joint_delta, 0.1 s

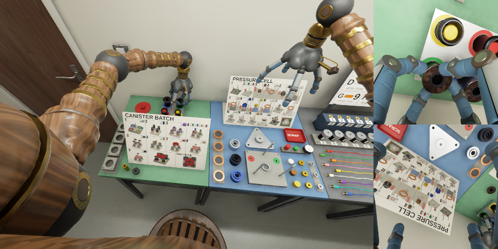R joints 35 74 -63 90 72 -115 -44, 749 -216 1237, 0 0 -100, 0 100 0, 195, tips 0 -110 179, 109 0 179, 0 109 179, -109 0 179. L joints 29 80 -112 56 97 -78 12, 781 288 928, -21 6 -98, -94 26 21, 34, tips 0 20 169, 25 -8 176, -15 -33 177, -36 4 180. Torso joints 481. Base. Camera 102 20 1715, 55 18 -82, 31 -95 0

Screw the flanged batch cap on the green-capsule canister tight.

R498502500495500500498500t500500500i500500500m500500500r500500500 L506492490517477525474485t500491499i475508484m515533483r536496479 T499 B500500500
